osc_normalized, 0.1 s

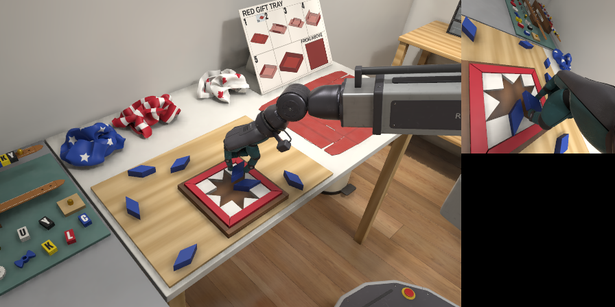R 494 422 872, 5 -4 -100, 58 81 0, 7, tips 15 28 122, 15 67 123, 7 33 73, -8 29 66, -17 31 59. Base. Camera -87 800 1492, 66 -40 -64, -49 -87 4

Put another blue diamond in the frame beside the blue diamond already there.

[0.009, -0.006, -0.021, -0.013, 0.006, 0.014, 1.00, 0.000, 0.000, 0.000, 0.000, 0.000, 0.000, 0.000, 0.000, 0.000, 0.000, 0.000, 0.000, 0.000, 0.000, 0.000, 0.000, 0.000, 0.000]
